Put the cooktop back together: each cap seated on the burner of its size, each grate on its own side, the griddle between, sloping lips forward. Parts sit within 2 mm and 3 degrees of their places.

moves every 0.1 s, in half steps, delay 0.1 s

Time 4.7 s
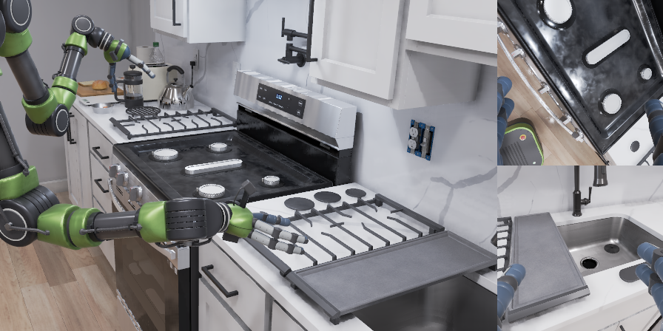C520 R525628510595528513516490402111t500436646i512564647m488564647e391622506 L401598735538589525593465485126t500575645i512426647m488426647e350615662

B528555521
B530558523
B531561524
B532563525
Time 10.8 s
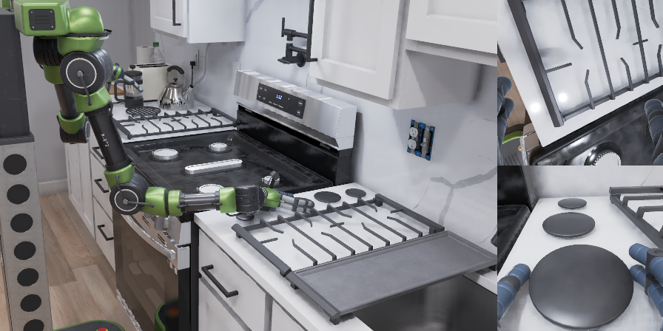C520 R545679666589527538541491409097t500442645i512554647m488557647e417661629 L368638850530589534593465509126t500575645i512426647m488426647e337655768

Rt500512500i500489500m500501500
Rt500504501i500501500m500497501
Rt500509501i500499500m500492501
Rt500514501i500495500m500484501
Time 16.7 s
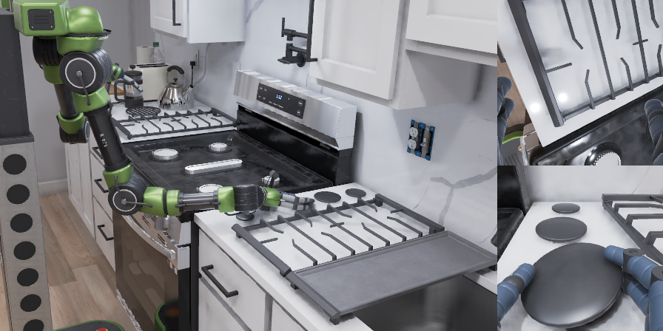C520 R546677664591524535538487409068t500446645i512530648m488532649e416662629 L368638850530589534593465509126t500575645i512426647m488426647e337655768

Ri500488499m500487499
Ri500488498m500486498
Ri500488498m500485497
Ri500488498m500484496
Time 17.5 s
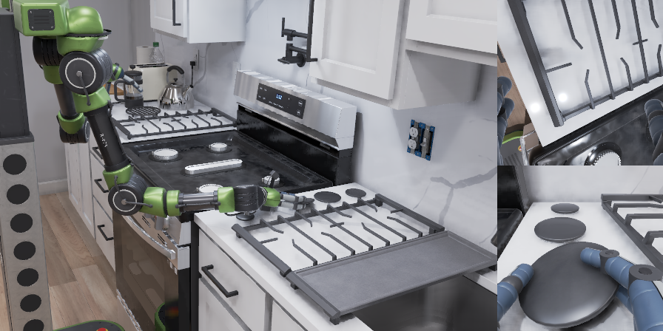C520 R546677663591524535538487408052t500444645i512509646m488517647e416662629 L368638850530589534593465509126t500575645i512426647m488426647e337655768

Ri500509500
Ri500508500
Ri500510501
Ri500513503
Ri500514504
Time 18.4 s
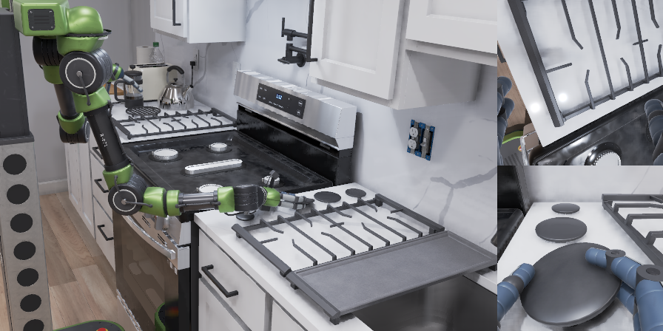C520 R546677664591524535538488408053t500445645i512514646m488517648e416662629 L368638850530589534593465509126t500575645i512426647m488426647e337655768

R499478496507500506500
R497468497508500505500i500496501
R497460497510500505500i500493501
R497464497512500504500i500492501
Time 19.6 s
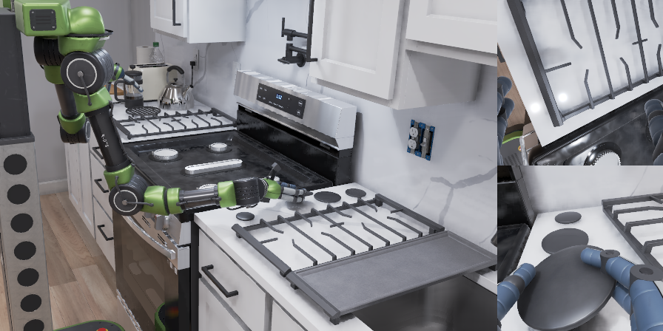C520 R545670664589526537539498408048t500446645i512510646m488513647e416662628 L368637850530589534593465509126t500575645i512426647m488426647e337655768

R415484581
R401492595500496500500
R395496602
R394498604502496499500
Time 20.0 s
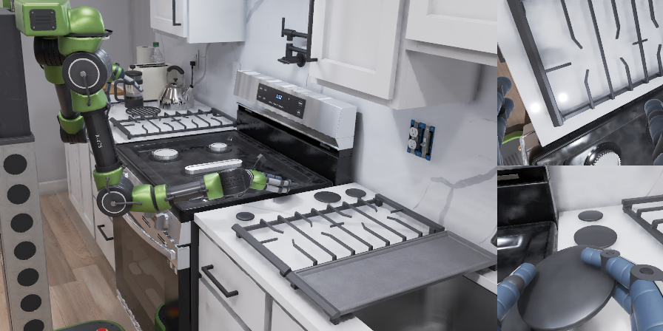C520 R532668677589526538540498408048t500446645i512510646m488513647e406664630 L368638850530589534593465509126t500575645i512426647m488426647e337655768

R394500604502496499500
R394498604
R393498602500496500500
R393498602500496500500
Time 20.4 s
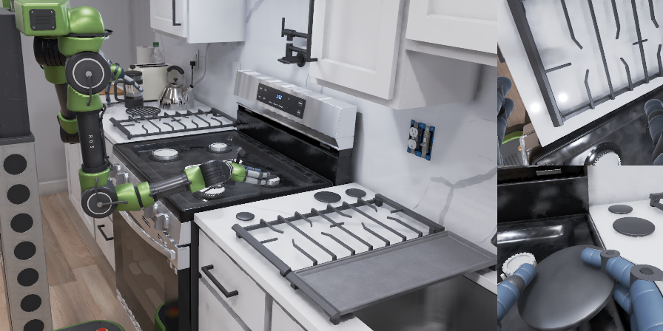C520 R516668695588526539541498409048t500446645i512510646m488513647e394665630 L368638850530589534593465509126t500575645i512426647m488426647e337655768

R393498602500494500500
R393498602
R393498602502494499500
R393498602
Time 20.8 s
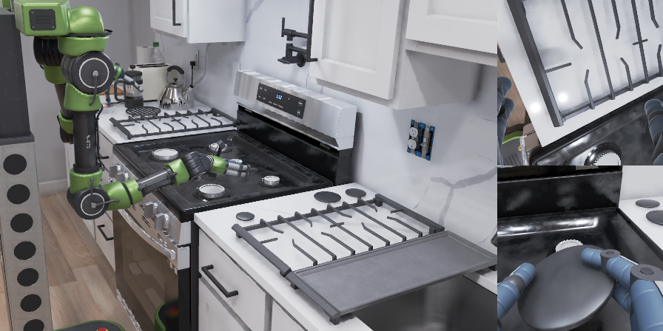C520 R499668711587527540542498410048t500446645i512510646m488513647e387665626 L368638850530589534593465509126t500575645i512426647m488426647e337655768

R393496602
R394496604502496499500
R392496605
R394496604502494499500
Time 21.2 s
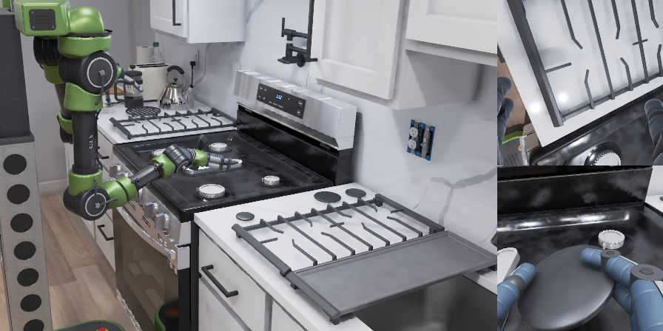C520 R482668728587526542544498410048t500446645i512510646m488513647e386665623 L368638850530589534593465509126t500575645i512426647m488426647e337655768

R391498603
R393496602500494500500
R391498603
R394496604500496500500
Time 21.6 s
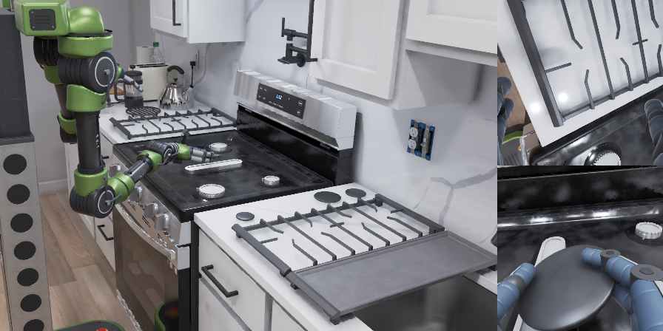C520 R465668746586526544546498411048t500446645i512510646m488513647e390665626 L368638850530589534593465509126t500575645i512426647m488426647e337655768

R394498604501496502500
R393496602503496501500
R393496602503496501500
R393496602502496499500
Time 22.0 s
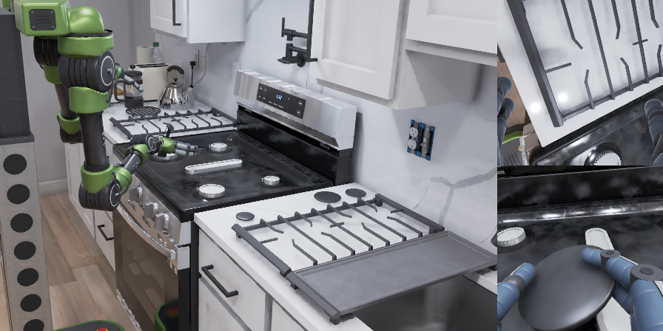C520 R448668763585526545547498412048t500446645i512510646m488513647e393665636 L368638850530589534593465509126t500575645i512426647m488426647e337655768

R393496602500496500500
R395498602500496500500
R399502596500496500500
R415512581
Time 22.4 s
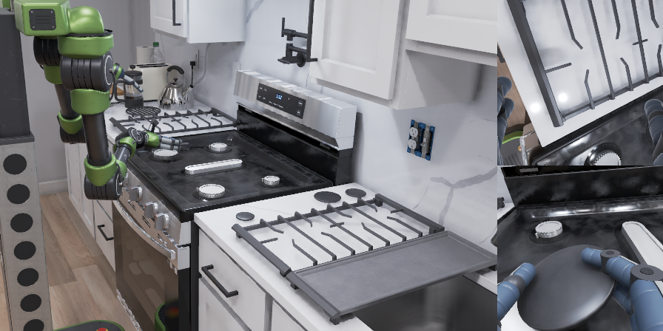C520 R432668780585526546549498413048t500446645i512510646m488513647e392663650 L368638850530589534593465509126t500575645i512426647m488426647e337655768

R435518561
R460516535
R480510514501498502500
hold
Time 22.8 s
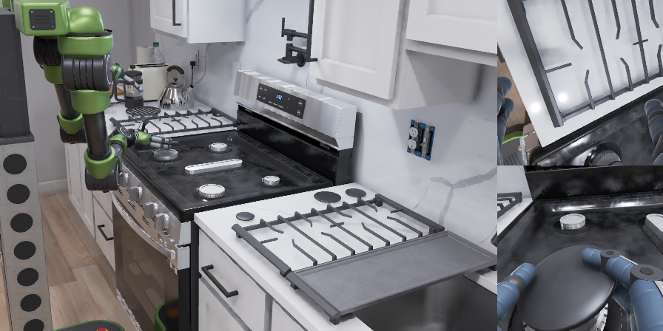C520 R422671790584526547549498413048t500446645i512510646m488513647e389659661 L368638850530589534593465509126t500575645i512426647m488426647e337655768

R497500499
hold
hold
R498506501497500497500
R498514501492500495500
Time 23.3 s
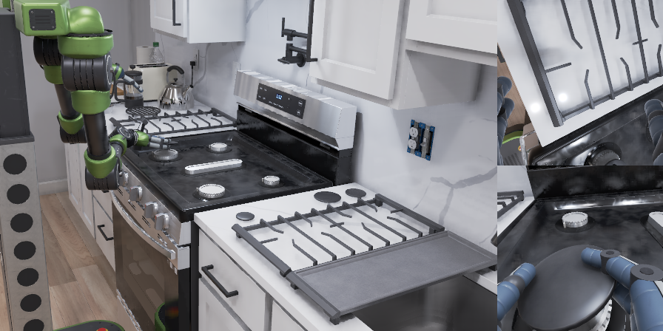C520 R421672790584526548550498413048t500446645i512510646m488513647e389659662 L368638850530589534593465509126t500575645i512426647m488426647e337655768

R497522503486502492500
R498524505486502490500
R498524505486502492500
R497526503489502493500
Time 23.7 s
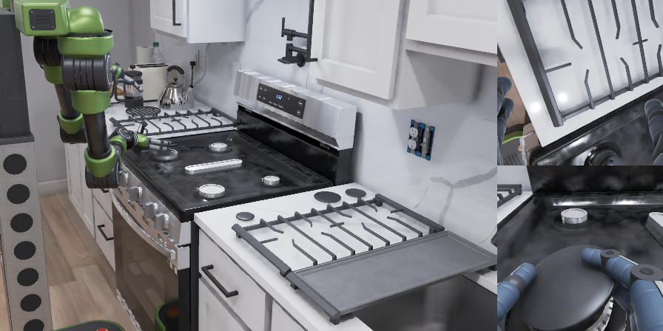C520 R421675791585526546549491413048t500446645i512510646m488513647e389658664 L368638850530589534593465509126t500575645i512426647m488426647e337655768

R496526501492500497500
R497524499495500498500
R499524496i500505501
Ri500508501
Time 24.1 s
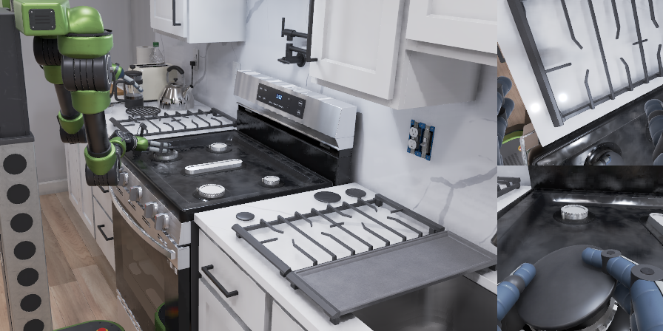C520 R421677792586525544548486413048t500446645i512510646m488513646e389657666 L368638850530589534593465509126t500575645i512426647m488426647e337655768

Ri500509501
Ri500511502m500495498
Ri500511503m500494498
Ri500511504
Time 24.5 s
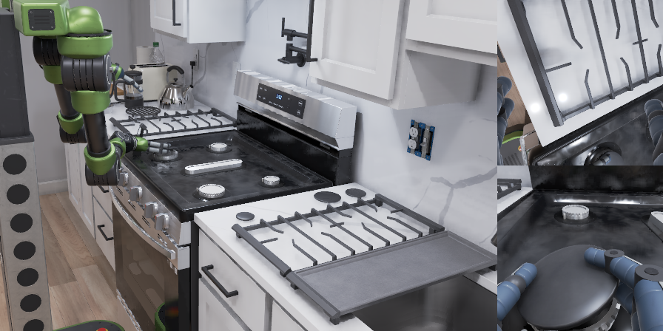C520 R421678792586525545549488413049t500448645i512513646m488515647e388657666 L368638850530589534593465509126t500575645i512426647m488426647e337655768

Rt500499500i500510500m500510500
Ri500514502m500516503
Ri500517504m500517504
Rt500499500i500517504m500517503
Ri500518502m500518501
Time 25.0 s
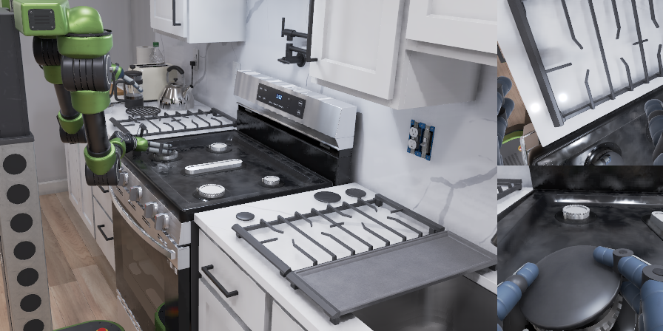C520 R421678793586525545549488413061t500449645i512525648m488529650e388657666 L368638850530589534593465509126t500575645i512426647m488426647e337655768

Ri500518501m500518500
Rt500499500i500518500m500518499
Ri500516499m500518498
Ri500514498m500517497
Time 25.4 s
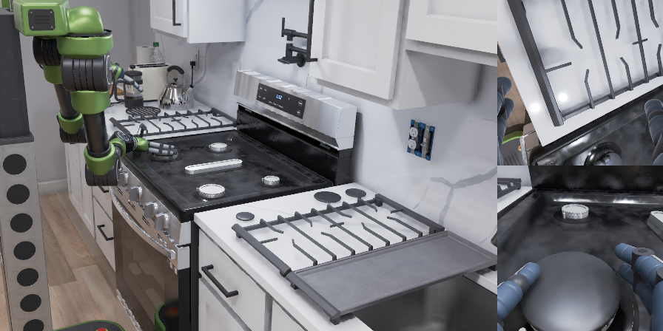C520 R421678792586525545549488413079t500451645i512545650m488549650e389657666 L368638850530589534593465509126t500575645i512426647m488426647e337655768

Ri500513497m500514496
Ri500511497m500506498
hold
Rm500499500
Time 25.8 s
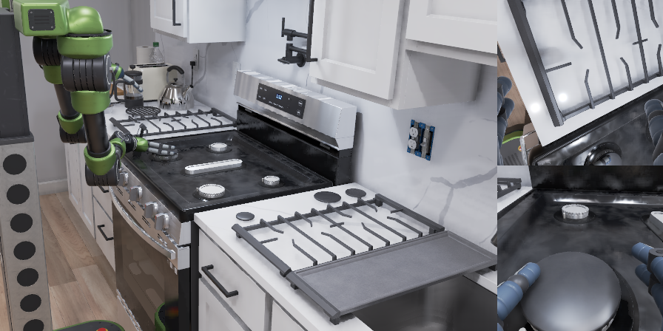C520 R421678792586525545549488413094t500451645i512560647m488563647e389657666 L368638850530589534593465509126t500575645i512426647m488426647e337655768

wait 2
R502508495
R502498495
R502490495
R500484496
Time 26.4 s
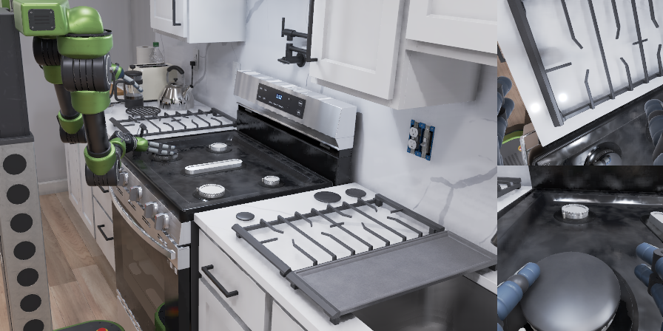C520 R421678792586525544549487414095t500450645i512562646m488562647e389657666 L368638850530589534593465509126t500575645i512426647m488426647e337655768

hold
hold
hold
R499496496
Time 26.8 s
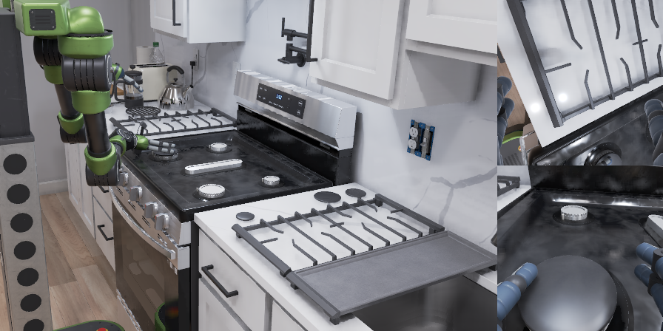C520 R421676792586526544548485414097t500448645i512562646m488562647e389657666 L368638850530589534593465509126t500575645i512426647m488426647e337655768

hold
hold
R506472493t500502500i500490500m500492500
R516450485i500487500m500488500
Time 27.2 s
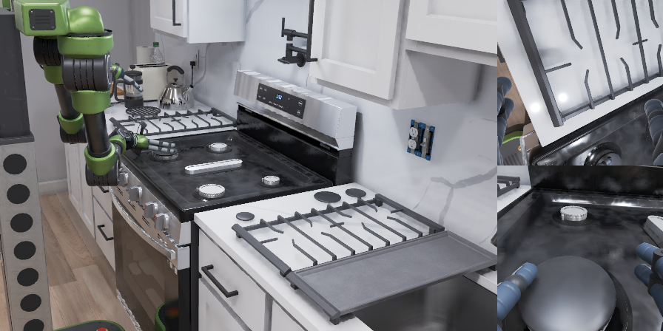C520 R421676792586526544548484414097t500448645i512562646m488562647e388657666 L368638850530589534593465509126t500575645i512426647m488426647e337655768

R545446462t500502500i500488500m500488500
R577460439m500495500
R602478419t500501500i500499500m500500499
R612488413502500499500i500499500m500498500
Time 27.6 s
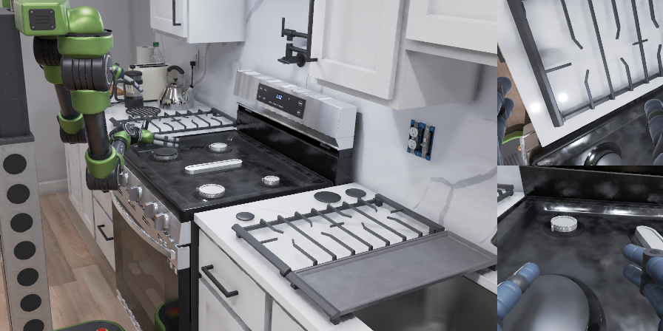C520 R429669786586526544548484414083t500450645i512549646m488551647e390659662 L368638850530589534593465509126t500575645i512426647m488426647e337655768

R615494409
R617496409
R617498407
R617498407503500501500
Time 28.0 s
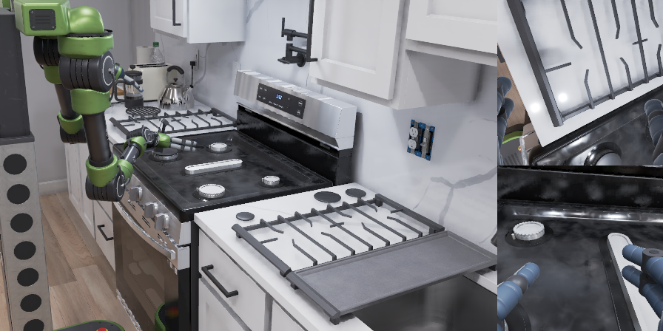C520 R447668772586526544549485414082t500450645i512549646m488549647e394663649 L368638850530589534593465509126t500575645i512426647m488426647e337655768

R617498407
R617496409
R617496409
R617496409
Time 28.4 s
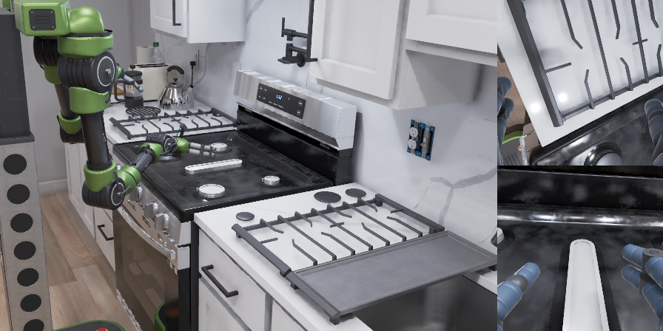C520 R466668758585527545549486414082t500450645i512549646m488549647e395664639 L368638850530589534593465509126t500575645i512426647m488426647e337655768

R617498407
R617498409
R617498409503500501500
R617498409
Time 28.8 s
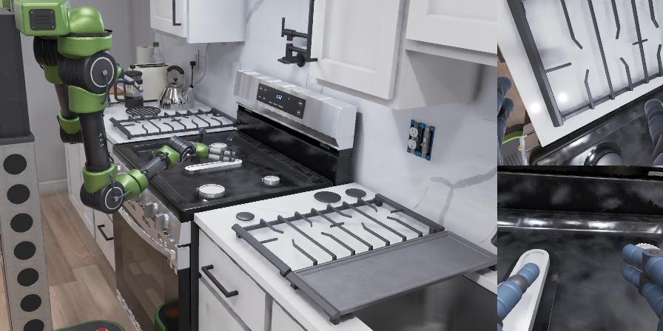C520 R485668743585526545549486414082t500450645i512549646m488549647e395665635 L368638850530589534593465509126t500575645i512426647m488426647e337655768

R617498407
R617498407
R617498407
R617496409
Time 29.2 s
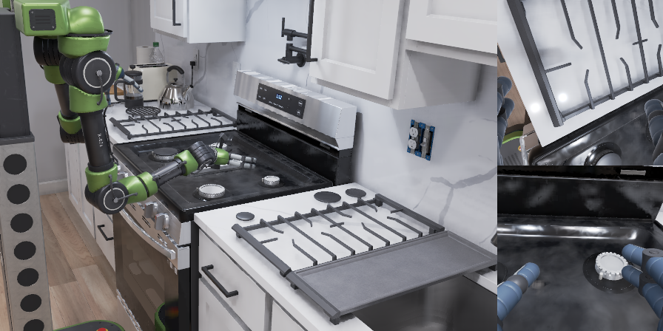C520 R504668729585527545550487414082t500450645i512549646m488549647e398665635 L368638850530589534593465509126t500575645i512426647m488426647e337655768

R617498409
R617496409
R617498407501500502500
R617498407
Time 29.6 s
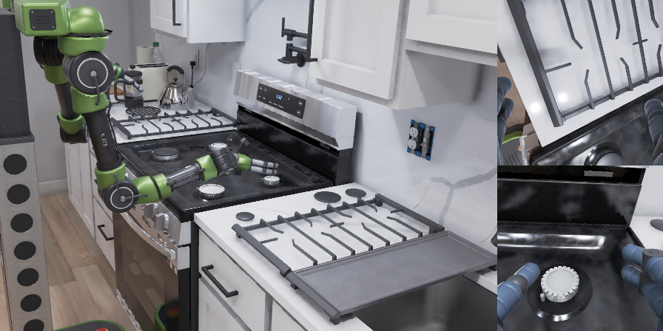C520 R523668715585526545550487414082t500450645i512549646m488549647e406663637 L368638850530589534593465509126t500575645i512426647m488426647e337655768

R617498407
R617498407
R617498409
R617498409501500502500
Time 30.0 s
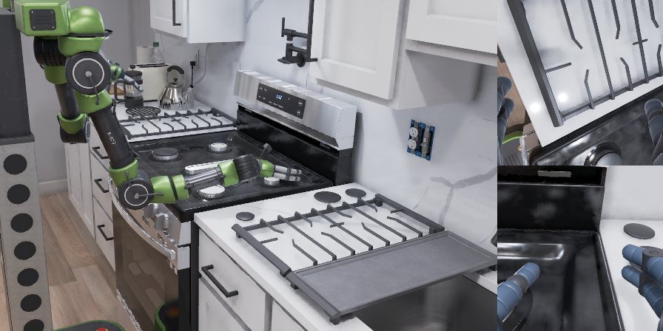C520 R542668700585527546550488414082t500450645i512549646m488549647e419661637 L368638850530589534593465509126t500575645i512426647m488426647e337655768

R615498409
R610498411
R593496424
R574496440
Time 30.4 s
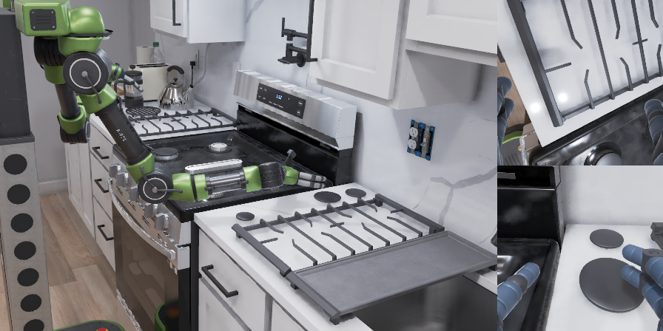C520 R560668687584527546551489414082t500450645i512549646m488549647e434654635 L368638850530589534593465509126t500575645i512426647m488426647e337655768

R545496462
hold
hold
hold
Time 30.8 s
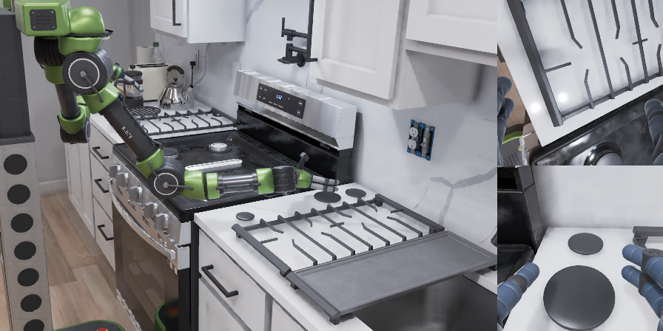C520 R568668680584527546551489414082t500450645i512549646m488549647e443649633 L368638850530589534593465509126t500575645i512426647m488426647e337655768

hold
R507518497499502498500
R514534497498504494500
R518546496498504494500
R516544496498504494500
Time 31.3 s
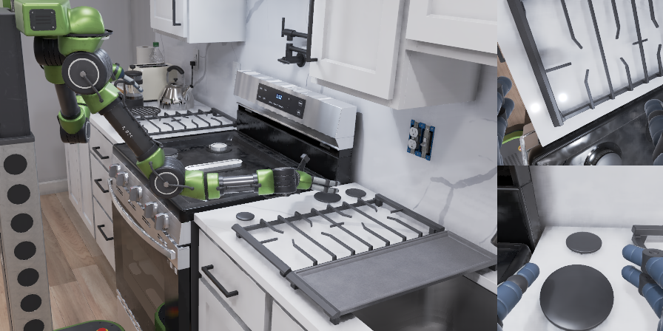C520 R569670680585527545550488414082t500450645i512549646m488549647e444649633 L368638850530589534593465509126t500575645i512426647m488426647e337655768

R509538496
R503532497
R499528498
R499526498
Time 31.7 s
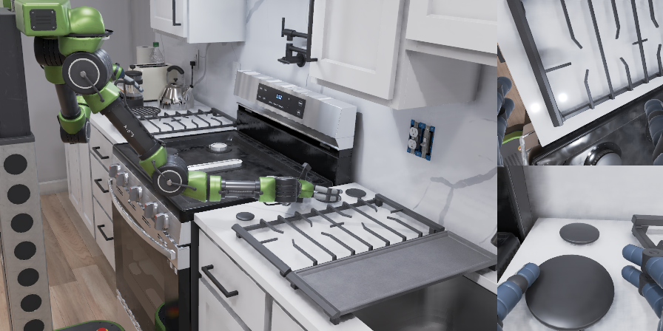C520 R571676680586525544548486413082t500450645i512549646m488549647e446647633 L368638850530589534593465509126t500575645i512426647m488426647e337655768

R497524499498500501500
hold
R499522496
hold
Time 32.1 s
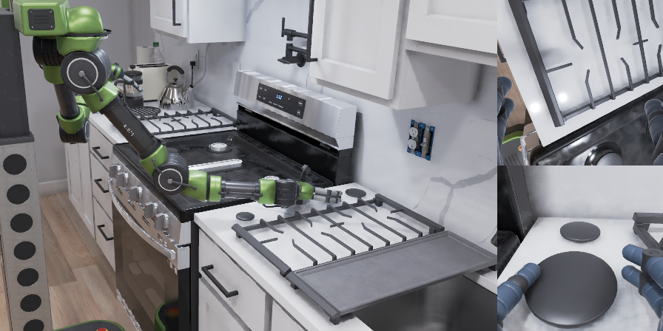C520 R571677680587524544548487413081t500451645i512549646m488549647e447647633 L368638850530589534593465509126t500575645i512426647m488426647e337655768

hold
hold
Rt500501501i500499501m500498500
Ri500485501m500484500
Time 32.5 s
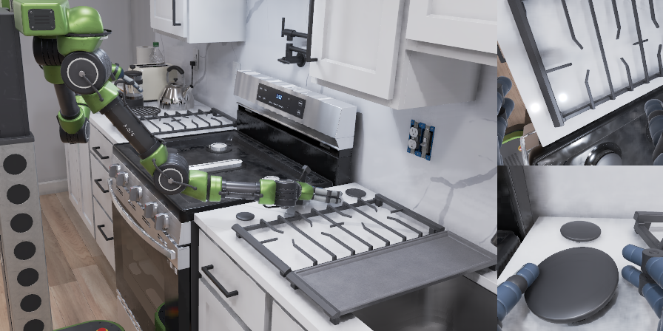C520 R571677680586524544548487413082t500450645i512549646m488549647e447647633 L368638850530589534593465509126t500575645i512426647m488426647e337655768

Ri500489502m500489502
Ri500489502m500489502
Ri500490501m500489501
Ri500489501m500488500
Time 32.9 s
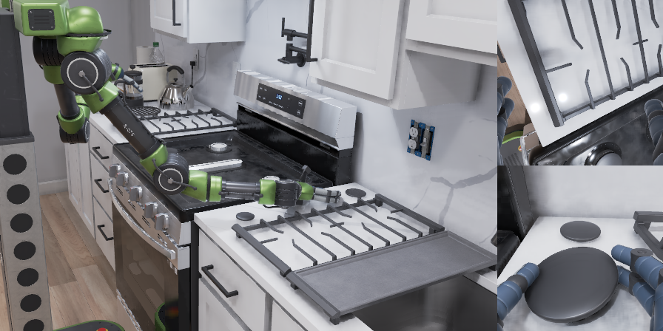C520 R571677680586524544548488413071t500450646i512538648m488538648e447647633 L368638850530589534593465509126t500575645i512426647m488426647e337655768

Ri500488500m500487500
Ri500488499m500488499
Ri500488499m500488499
Ri500488499m500488498
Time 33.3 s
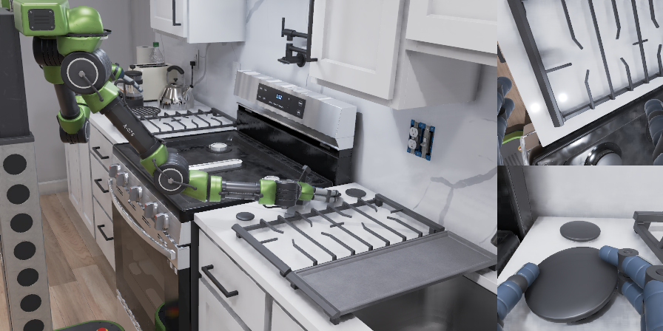C520 R571677680586524544548488413060t500449646i512526649m488527649e447646633 L368638850530589534593465509126t500575645i512426647m488426647e337655768

Ri500489499
Ri500489498m500491498
Ri500489498m500494499
Rt500502500i500488497m500498500
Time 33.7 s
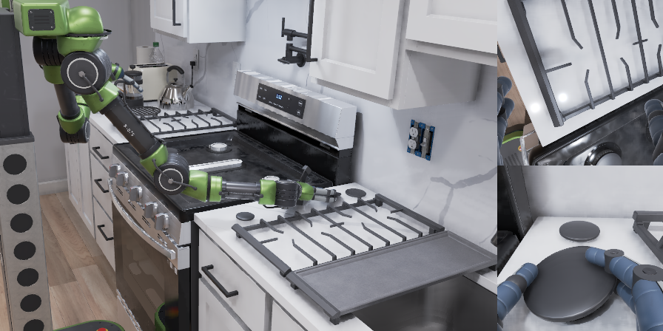C520 R572677680586524544548488413052t500448646i512513647m488522649e447646633 L368638850530589534593465509126t500575645i512426647m488426647e337655768

hold
hold
hold
hold
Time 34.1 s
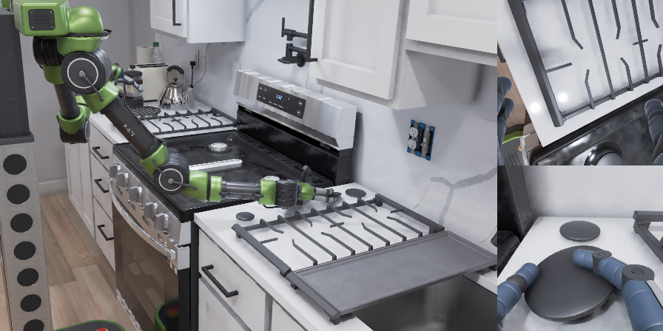C520 R571678680586524544548488413046t500449645i512502645m488522649e447646633 L368638850530589534593465509126t500575645i512426647m488426647e337655768

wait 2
Ri500507502m500486497
Rm500484495
Rm500486496
Ri500506501m500496498
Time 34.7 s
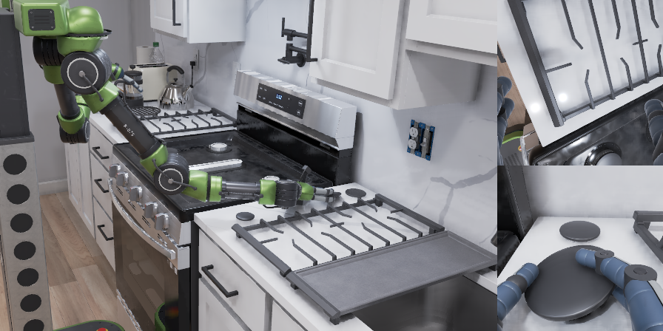C520 R571677680586524544548488413044t500449645i512505646m488515648e447646633 L368638850530589534593465509126t500575645i512426647m488426647e337655768

Rt500501500i500508502m500499499
Rt500500501i500511503m501499500
Rt500499500i500511504m501499500
hold
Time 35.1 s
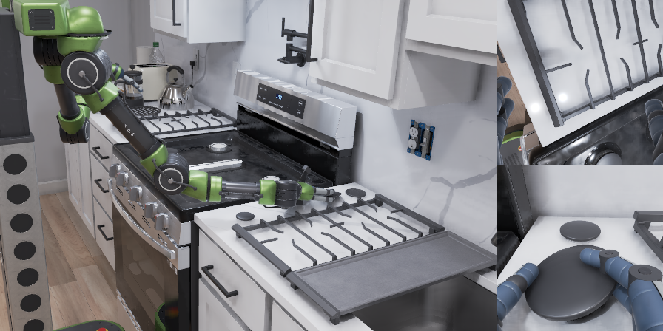C520 R571678680586524544548488413047t500449646i512510647m488516648e447646633 L368638850530589534593465509126t500575645i512426647m488426647e337655768

hold
R499504496499500503500i500495499
R499492496504500505500i500492497
R499480496507500508500i500489496
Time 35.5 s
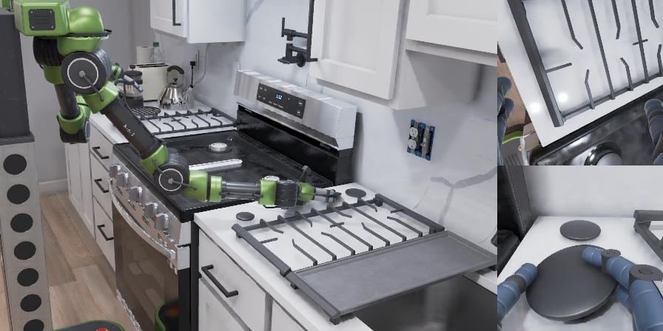C520 R571678680586524544548489413049t500448645i512510648m488517648e447647633 L368638850530589534593465509126t500575645i512426647m488426647e337655768

R497470497509500507500t500501500i500489495
R497462497511500507500
R497462497513500506500i500498499
R497470497
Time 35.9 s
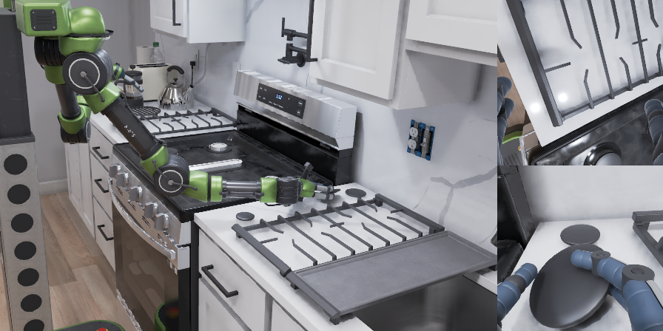C520 R571674680585526546548496412042t500448645i512499643m488515648e447647633 L368637850530589534593465509126t500575645i512426647m488426647e337655768

hold
hold
hold
hold
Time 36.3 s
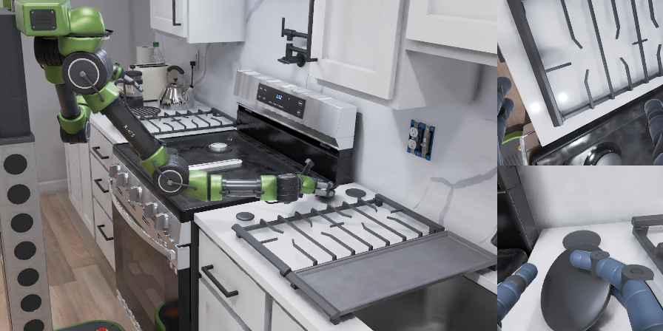C520 R571671680585526546548499412043t500448645i512499643m488516648e447647633 L368637850530589534593465509126t500575645i512426647m488426647e337655768

hold
R497506499497500499500
R497514499494500496500
R498522501492500495500
R498524501489500493500
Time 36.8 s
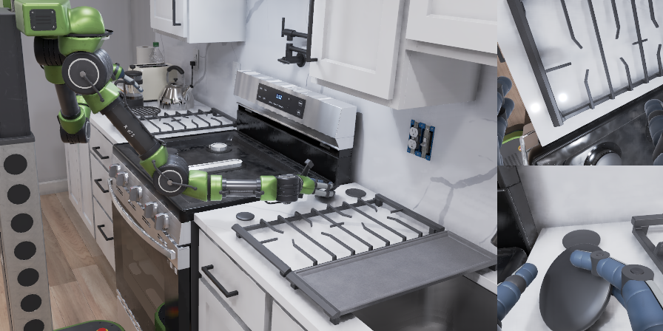C520 R571672680585526546548498412043t500448645i512500643m488516648e447647633 L368637850530589534593465509126t500575645i512426647m488426647e337655768

R497524499489500493500
R499524498489500493500
R499524498490500495500i500510504m500497499
R499522498490500495500i500517506m500494498
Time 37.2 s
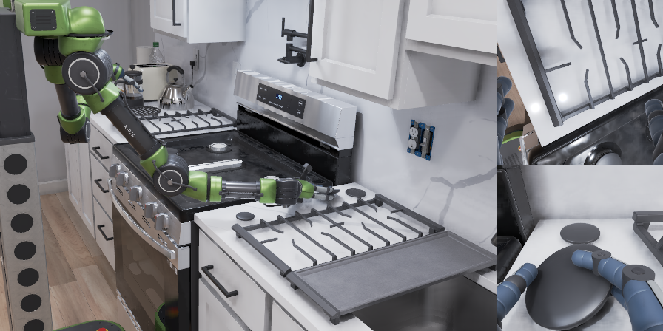C520 R571676680586525545548491413043t500448645i512501644m488515648e447647633 L368638850530589534593465509126t500575645i512426647m488426647e337655768

R497518499m500492497
Ri500513504m500491497
Ri500508502
Ri500505501
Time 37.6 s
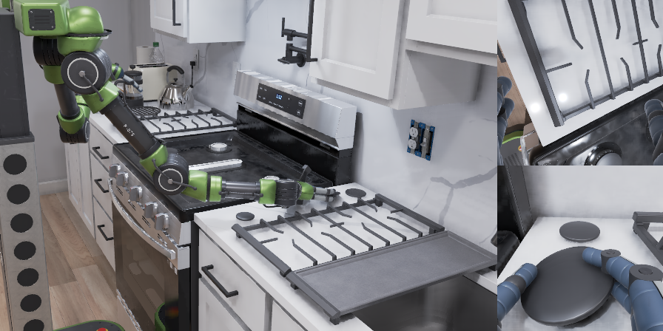C520 R571677680586524544548487413048t500448645i512511648m488515647e447647633 L368638850530589534593465509126t500575645i512426647m488426647e337655768

Ri500501501
R497516497494500500500i500498500
hold
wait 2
Ri500506500m500484493
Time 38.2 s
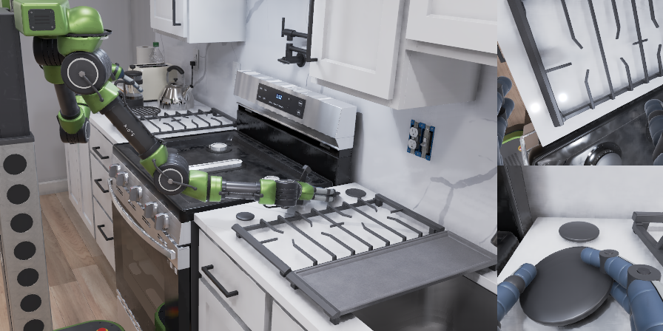C520 R572677680586524544548488413048t500447645i512509647m488514647e447647633 L368638850530589534593465509126t500575645i512426647m488426647e337655768

Ri500509500
Ri500509500
Ri500512501m500487495
Ri500514503m500488495
Rt500501500i500514504
